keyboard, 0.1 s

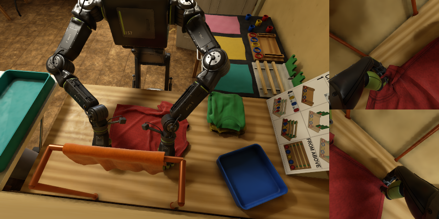R -264 797 239, 1 100 -1, -2 -1 -100, 0, tips 15 43 123, 19 58 126, 3 56 125, -12 51 122, -28 53 110. L -10 798 197, 0 100 0, 17 0 99, 0, tips 17 -43 121, 22 -59 125, 4 -58 125, -13 -54 121, -28 -57 109. Base. Camera 812, 0 86 52, 100 0 0

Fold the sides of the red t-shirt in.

R> r4 s1 k1 L> r5 w1 k1 x1
